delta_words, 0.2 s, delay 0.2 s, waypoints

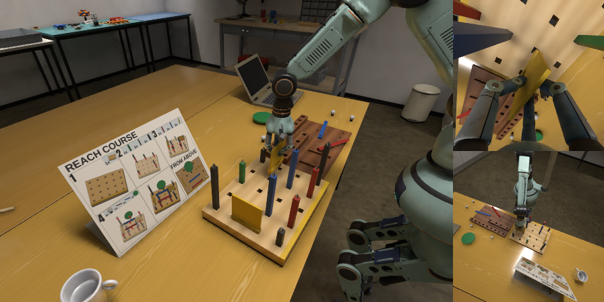R 174 513 714, 2 100 -1, -81 2 59, 1, tips 0 -11 146, 4 5 145, -6 5 144. Base. Camera 1373, -1 58 81, 100 1 0

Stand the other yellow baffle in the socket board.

R down 8 near 2 open 17t500522487i478484481m522486482 B500500500
